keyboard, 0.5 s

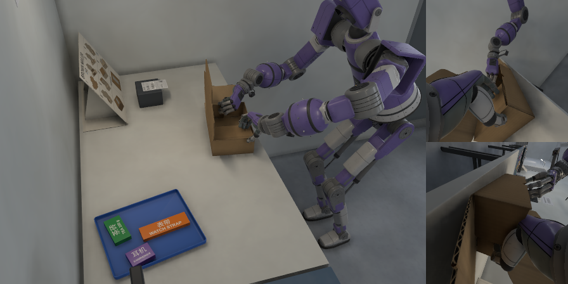R 15 1012 1429, -91 40 -9, 10 0 -100, 0, tips 18 36 107, 20 50 108, 6 45 63, -10 43 56. L 133 975 1221, -43 88 20, 12 27 -95, 49, tips 15 -16 124, 21 -82 125, 4 -78 125, -12 -78 122. Base. Camera 1063, 0 64 77, 100 0 0

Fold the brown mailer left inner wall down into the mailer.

L> a1 f5 w2 k10 e1 l10 x8 thumb 0 -8 -1 index -1 4 0 middle 0 2 0
